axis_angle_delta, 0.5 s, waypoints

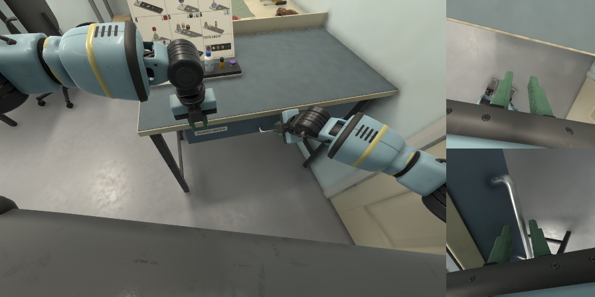R 648 -173 723, 55 18 -82, -78 -25 -57, 27. L 530 114 847, 10 -1 -100, 31 -95 4, 25. Base. Head 6 57. Camera 201 7 1242, 54 5 -84, 10 -100 0

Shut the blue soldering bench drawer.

right position: -3.2 -1.0 4.5; rotation: -0.84 0.07 0.53 0.9; gripper: 3.3
left position: -0.3 0.2 0.1; rotation: -0.06 -0.08 -0.99 0.3; gripper: 3.2
base: 0.0 0.0 0.0
head: 0.1 -0.1
